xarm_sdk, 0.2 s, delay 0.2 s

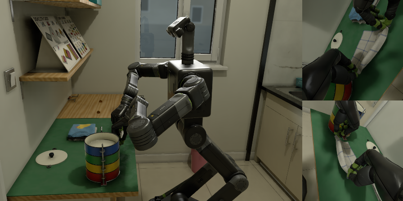R 347 -77 91, 0 9 -100, 68 73 7, 0, tips 15 39 123, 19 51 125, 5 46 125, -12 47 122, -28 49 109. L 352 81 90, -1 19 -98, -92 38 8, 0, tips 14 -39 125, 21 -50 126, 3 -47 125, -13 -47 121, -28 -49 110. Base. Camera 371 1274 700, -13 -94 -31, -99 13 3
right.set_servo_cartesian([347.3, -77.1, 91.1, 176.2, -3.5, 137.4])
right.set_gripper_position(0)
right.move_thumb(15.3, 39.3, 123.4)
right.move_index(19.3, 51.5, 125.3)
right.move_middle(5.5, 45.7, 124.9)
right.move_ring(-12.4, 46.6, 122.0)
right.move_little(-28.0, 49.5, 108.9)
left.set_servo_cartesian([352.4, 80.8, 89.8, 175.5, 9.9, -113.0])
left.set_gripper_position(0)
left.move_thumb(13.9, -38.8, 124.7)
left.move_index(21.3, -50.4, 125.7)
left.move_middle(3.4, -46.7, 124.7)
left.move_ring(-12.5, -46.8, 121.2)
left.move_little(-27.6, -49.0, 109.6)
base.move(0.0, 0.0, 0.0)

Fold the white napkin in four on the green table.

right.set_servo_cartesian([357.0, -81.8, 117.9, 175.5, -4.2, 138.1])
right.move_thumb(18.2, 61.1, 113.9)
right.move_index(19.6, 39.3, 119.4)
right.move_middle(4.7, 39.7, 121.4)
right.move_ring(-12.4, 46.5, 122.0)
right.move_little(-27.9, 49.4, 108.9)
left.set_servo_cartesian([359.5, 78.5, 116.6, 172.2, 14.3, -119.6])
left.set_gripper_position(2)
left.move_thumb(18.9, -69.8, 110.7)
left.move_index(19.1, -32.1, 117.2)
left.move_middle(4.7, -39.7, 120.8)
left.move_ring(-12.5, -47.1, 121.6)
left.move_little(-27.8, -49.4, 109.5)
